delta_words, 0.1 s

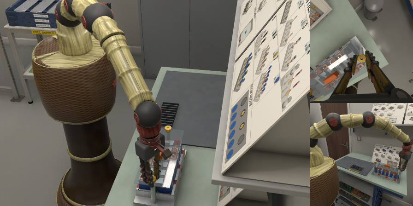R -53 993 911, 0 100 0, -72 0 -69, 26. Base. Camera 1136, -3 59 80, 100 4 0

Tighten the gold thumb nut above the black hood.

R up 2 near 1 tipaway 0 open 14
